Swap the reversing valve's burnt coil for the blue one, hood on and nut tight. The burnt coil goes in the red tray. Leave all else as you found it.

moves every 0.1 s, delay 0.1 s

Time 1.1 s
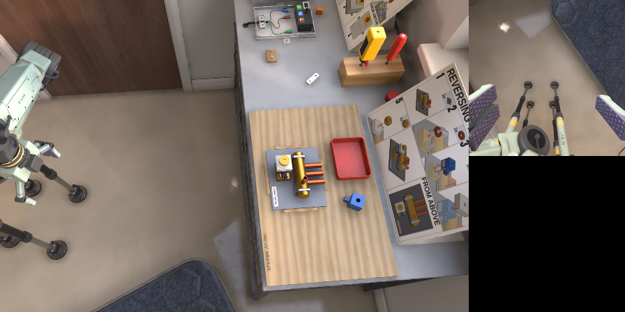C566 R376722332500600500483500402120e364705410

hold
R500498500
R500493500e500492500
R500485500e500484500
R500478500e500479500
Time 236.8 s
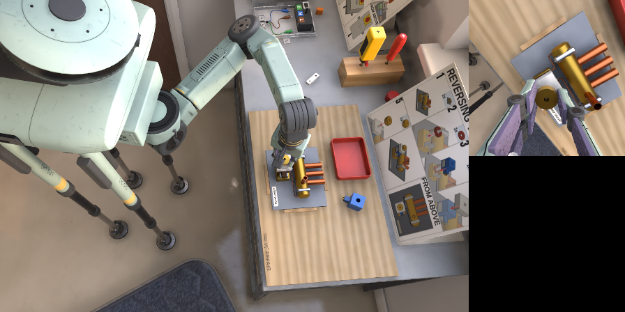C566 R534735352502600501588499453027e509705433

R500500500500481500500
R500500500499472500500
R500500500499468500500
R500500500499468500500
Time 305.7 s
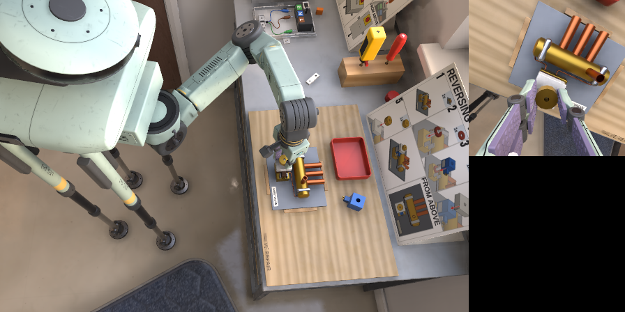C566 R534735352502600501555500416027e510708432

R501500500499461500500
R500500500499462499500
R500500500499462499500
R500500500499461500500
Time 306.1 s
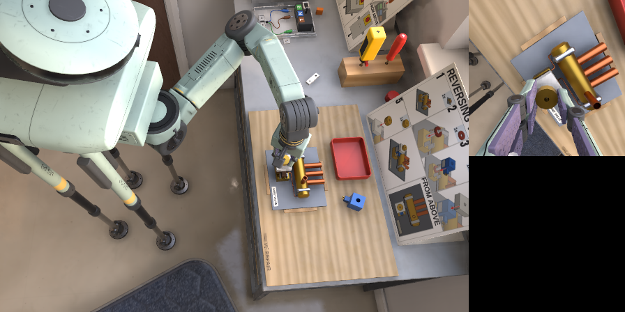C566 R534735352501600501588499452027e506701434

R501500500499461500500
R500500500500462500500
R500500500500462499500
R500500500499466499500
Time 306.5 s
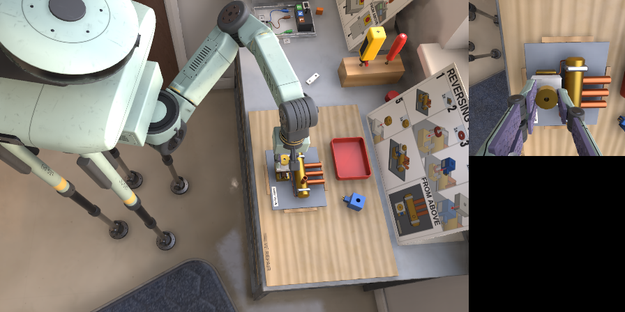C566 R534735352501600501599499513027e501693434

R500500500499480499500
R501500500500493500500
hold
hold
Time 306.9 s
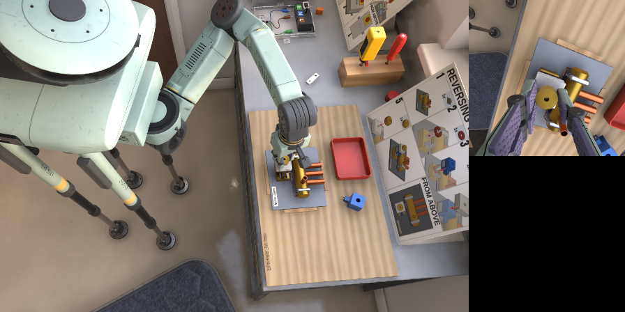C566 R534735353501600501590498543027e498688434

R500500500
hold
R500499500500500500500
hold
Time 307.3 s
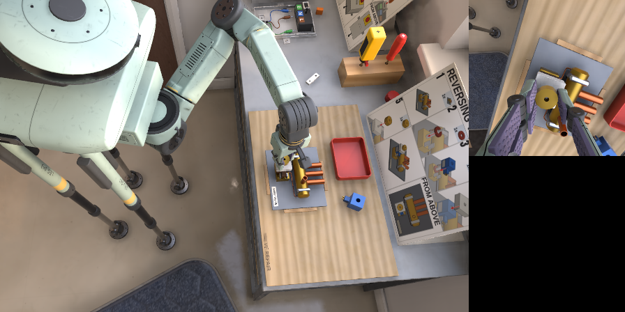C566 R534735353501600501590498544027e498688434

hold
R500499500
hold
R500498500
hold
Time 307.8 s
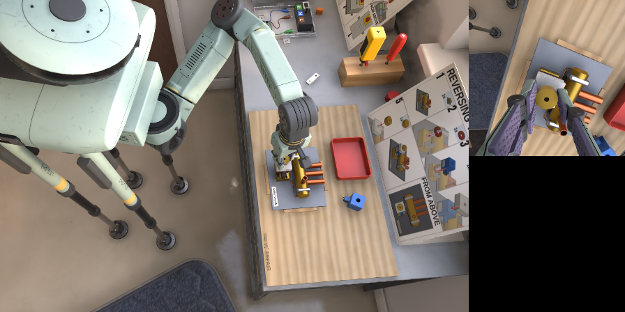C566 R534735352501600501590498544027e498688434

R500499500
R500499500
hold
R499499500
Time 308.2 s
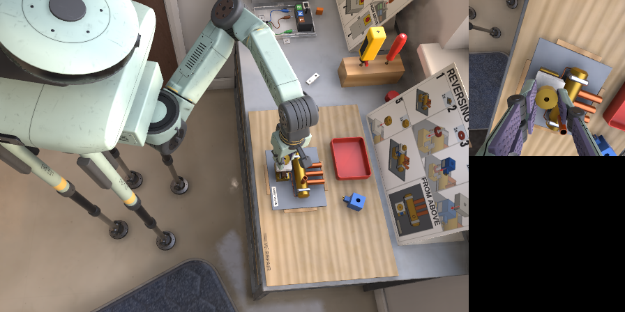C566 R534734352501600501590498544027e498687434

hold
hold
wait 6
R500501500
R500502500
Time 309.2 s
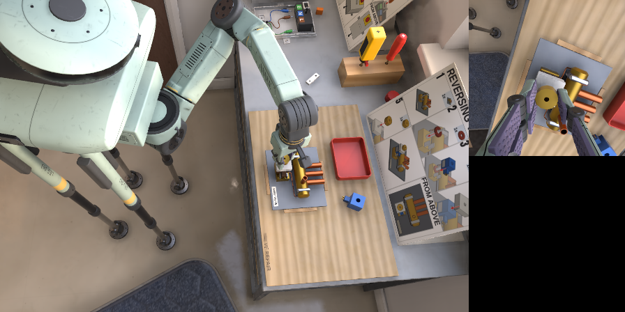C566 R534734352501600501590498544027e498687434

R500502500
R501502500
hold
hold
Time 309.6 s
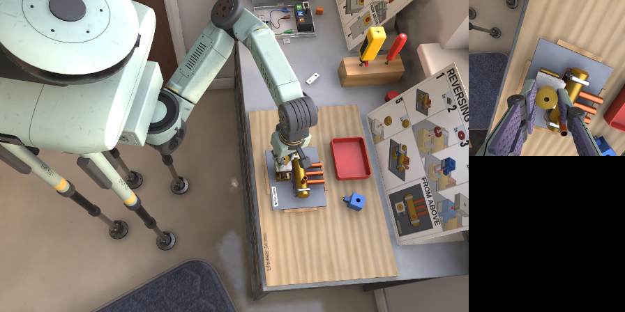C566 R534735353501600501590499544027e498688434

R500500500
hold
hold
R500500500500500500516
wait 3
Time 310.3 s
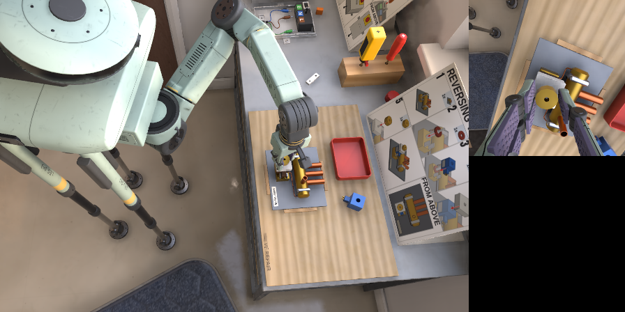C566 R534735353501600501590498544035e498688434

hold
hold
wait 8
R500500500500504500500
R500500500500515500500
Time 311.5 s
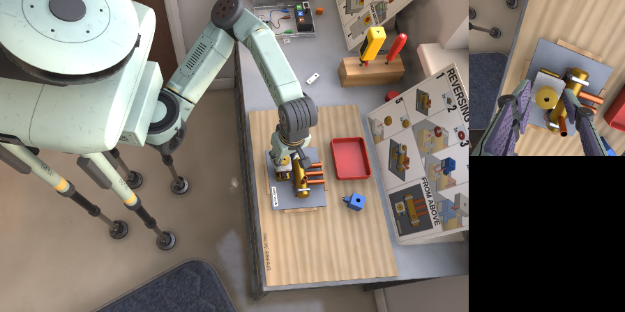C566 R534735353501600501590498544043e498688434

R500500500500526500500
R500500500501532500500
R500500499501532500500
R500500499501532500500
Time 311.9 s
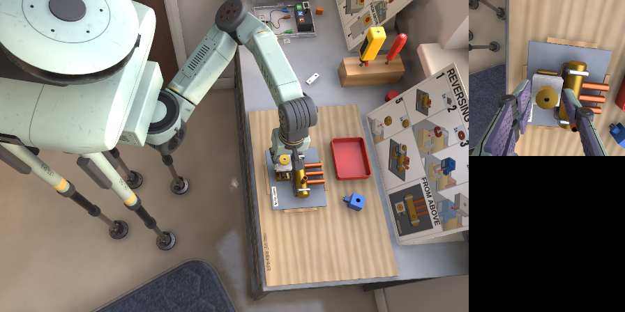C566 R534735353502600501599498513043e501693434

R500500500501531501500
R500500500500532500500
R500500500500532500500
R499501500501529500500
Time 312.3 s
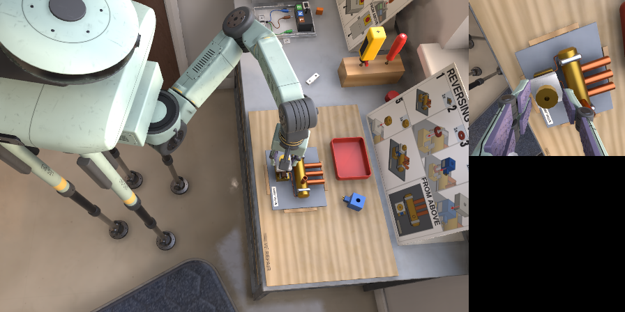C566 R534735352502600501595498468043e505700434

R500500499501516500500
hold
R500500500500500500500
hold
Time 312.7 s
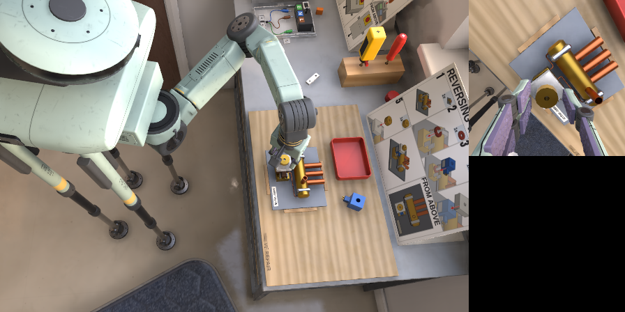C566 R534735352502600501583499444043e508703433

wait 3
R500500500500500500460
R500500500500500500460
R500500500500500500460
R500500500500500500463
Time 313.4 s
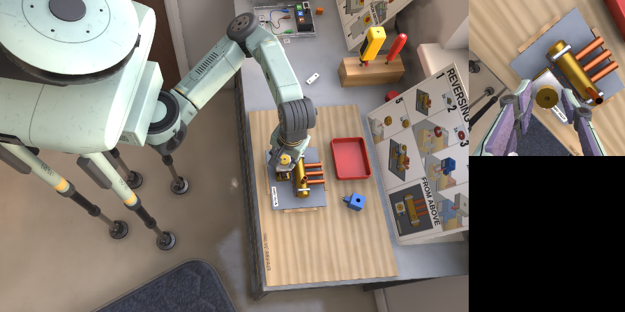C566 R534735352502600501583499444037e508703433

hold
hold
hold
hold
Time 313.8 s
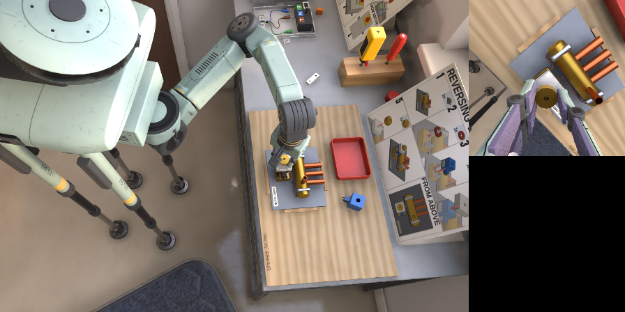C566 R534735352502600501583499444028e508703433

hold
hold
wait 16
R500500501500496500500
R500500501500485500500
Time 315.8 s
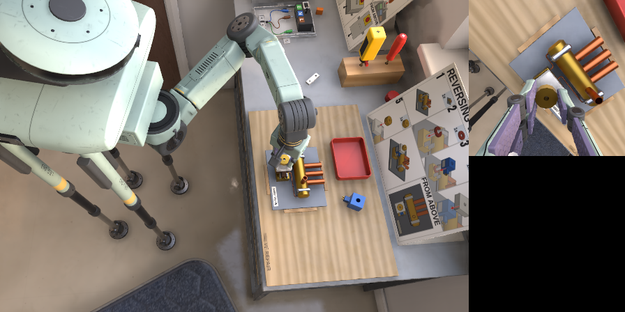C566 R534735352502600501583499444028e508703433

R500500500500474500500
R500500500500468500500
R500500500499467500500
R500500500499468500500
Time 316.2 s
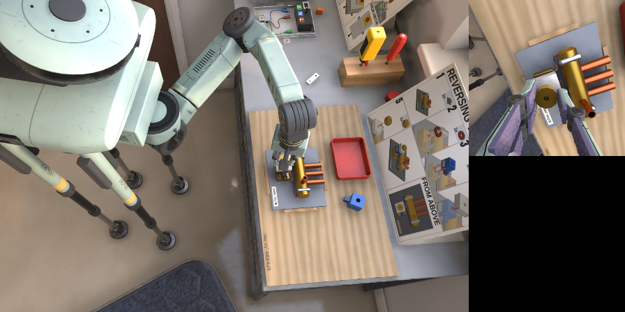C566 R534735352502600502598499479028e505699434

R500500501499468500500
R500500500499469500500
R500500500500469500500
R500500500500472500500
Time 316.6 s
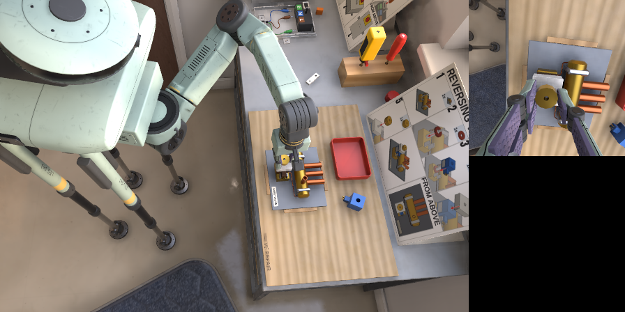C566 R534735352501600501597499525028e501692434

R500500500500484500500
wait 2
R500500500500500500500
hold
R500499500
hold
R500498500
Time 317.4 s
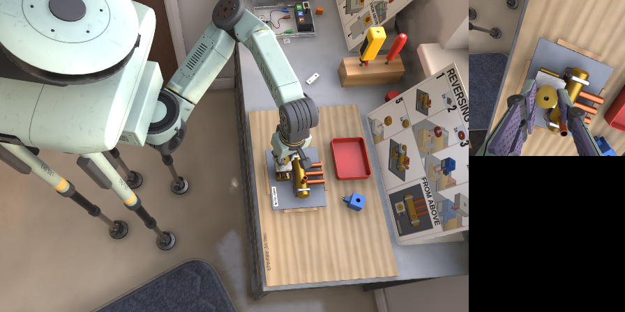C566 R534735352501600501590499544028e499688434

hold
hold
R500499500
hold
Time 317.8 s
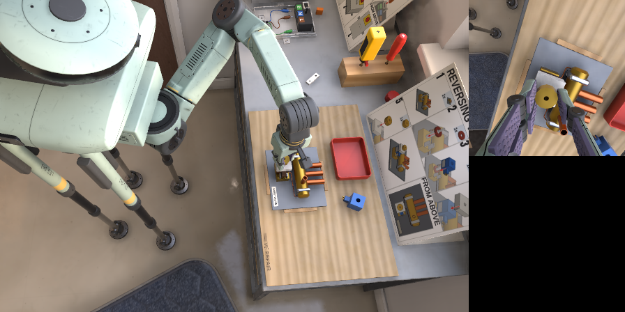C566 R534734352501600501590499544028e499688434

R500499500
R500499500
hold
R500498500
hold
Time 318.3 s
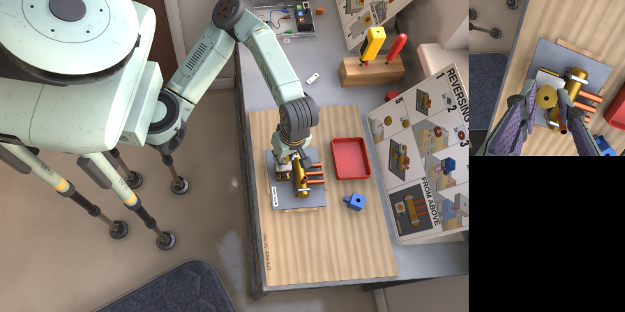C566 R534734352501600501590499544028e498688433

hold
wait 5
R500501500
R500502500
R500502500
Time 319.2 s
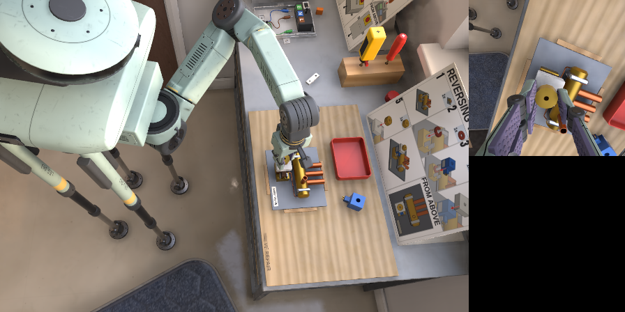C566 R534734352501600501590499544028e498688433

R500502500
R500502500
R500502500
hold
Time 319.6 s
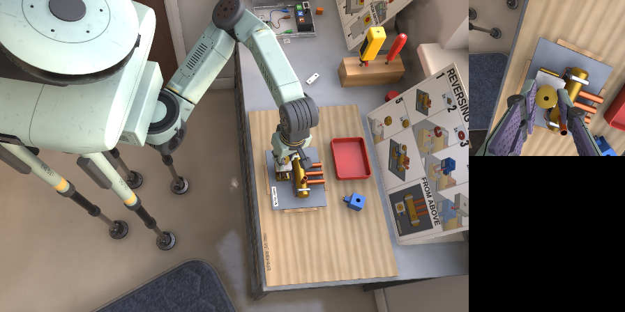C566 R534735352501600501590499544028e499688434

hold
R500500500500500500515
hold
hold
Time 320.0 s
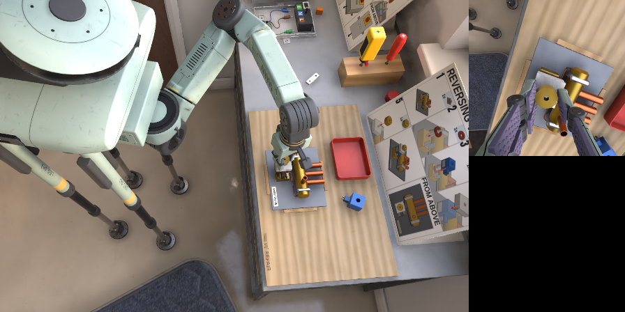C566 R534735352501600502590499544030e499688434

hold
hold
hold
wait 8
R500500500500504500500
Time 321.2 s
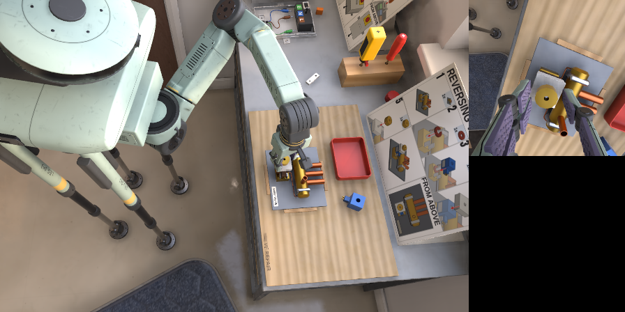C566 R534735352501600502590499544043e499688434

R500500500500515500500
R500500500500526500500
R499500500500532500500
R499500500501533500500
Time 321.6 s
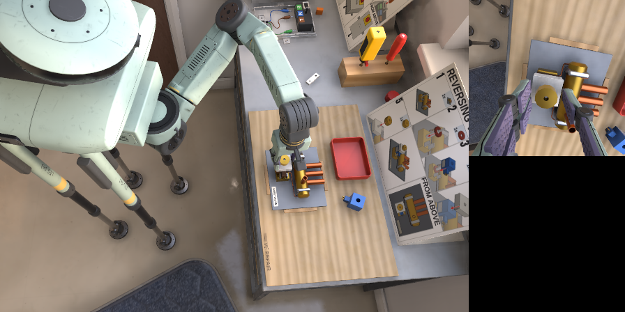C566 R534735352501600501598499520043e500691434

R500500500501532500500
R500500500501531501500
R500500500501532500500
R500500500500532500500
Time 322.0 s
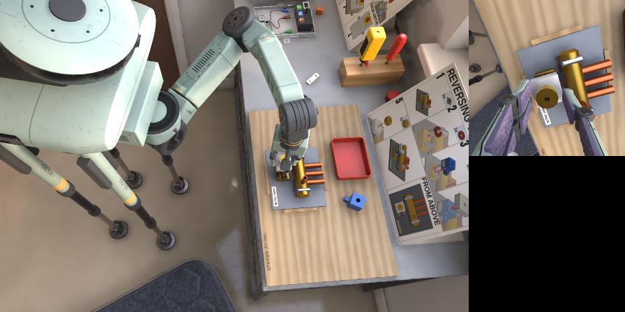C566 R534735352501600502596499473043e505698434

R500501500500532500500
R500500500501531500500
R500500500501532500500
R500500500501532500500
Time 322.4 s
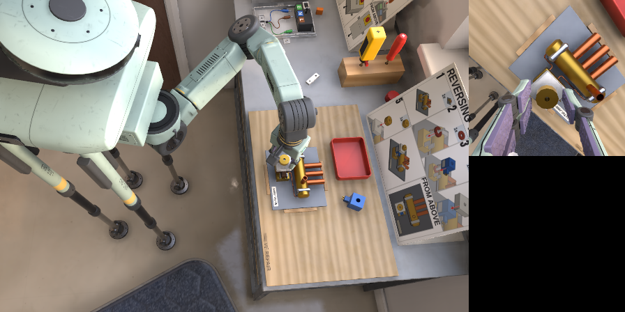C566 R534735352502600501574499433043e509705433

R500500500501532500500
R500500500501532500500
R500501500501531501500
R500500500501532500500
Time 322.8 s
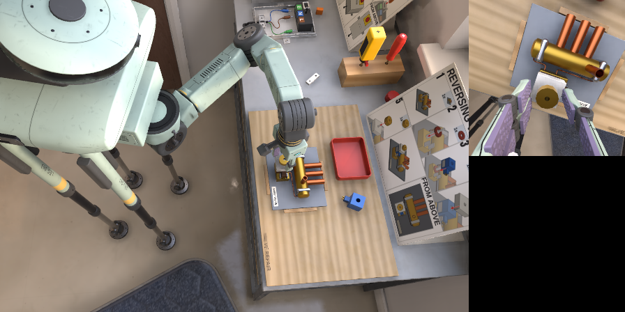C566 R534735353503600501536500407043e512712431

R500500499500532500500
R499500499500528500500
R500500500500517500500
hold
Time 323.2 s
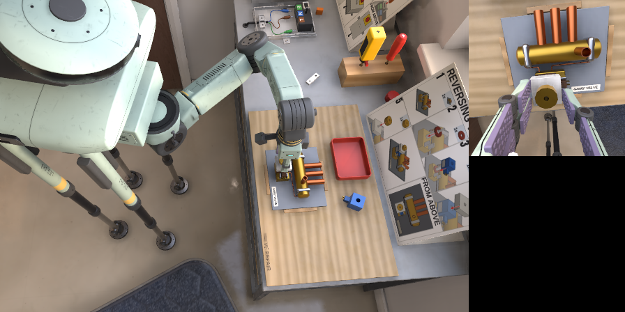C566 R534735352503600500494500400043e515717430

hold
hold
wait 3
R500500500500500500460
R500500500500500500460
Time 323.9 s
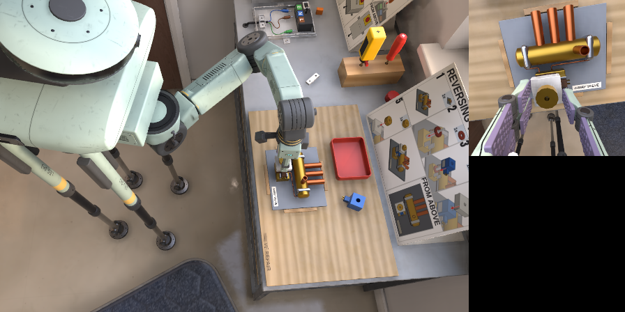C566 R534735352503600500493500400043e515717430

R500500500500500500460
R500500500500500500462
hold
hold
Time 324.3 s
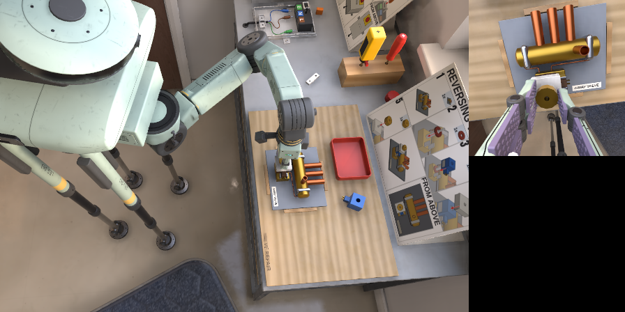C566 R534735352503600500493500400028e515717430

hold
hold
hold
hold
hold
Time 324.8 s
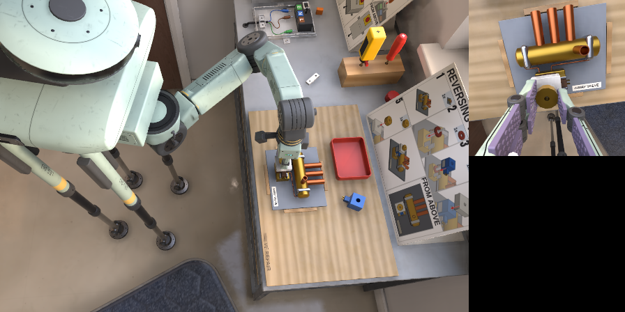C566 R534735352503600500493500400027e515717430

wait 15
R500500500500495500500
R500500500500481500500
R500500500500468500500
R500500500500463500500
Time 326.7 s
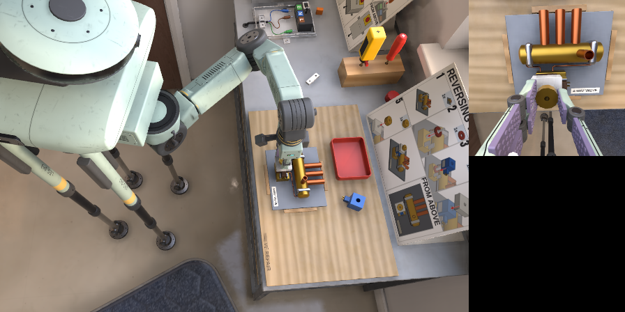C566 R534735352503600501510500400028e514715430

R500500500500500500500
hold
hold
hold
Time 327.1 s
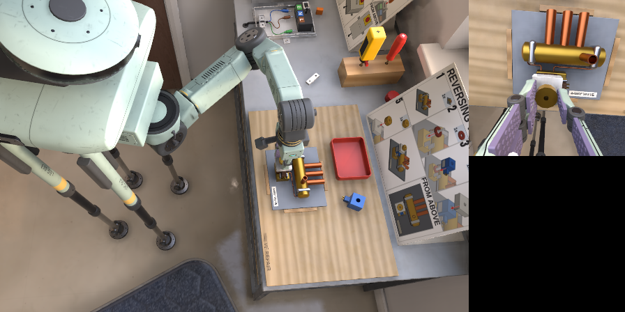C566 R533735352503600501515500401027e514714431

hold
R500500500500500500515
hold
hold
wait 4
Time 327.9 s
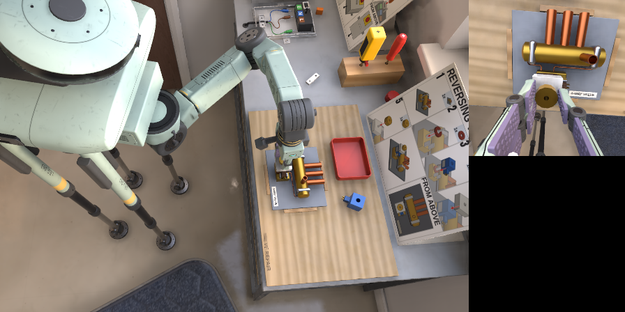C566 R533735352503600501516500401030e514714431

hold
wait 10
R500500500500501500500
hold
R501500501500501500500
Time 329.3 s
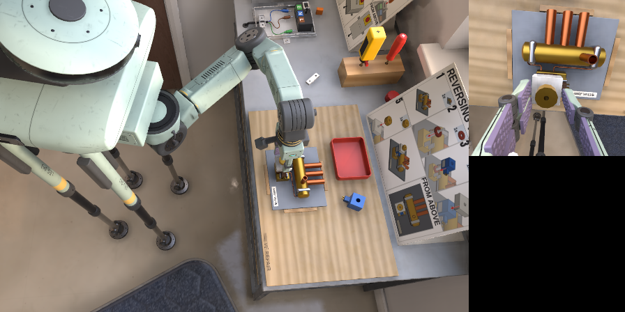C566 R533735352503600501515500401043e514714431

R501500501500501500500
hold
hold
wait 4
R500500500500500500460
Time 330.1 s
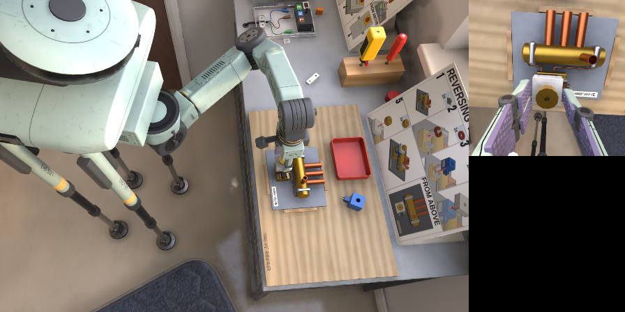C566 R534735352503600501514500401043e514714431

R500500500500500500460
R500500500500500500460
hold
hold
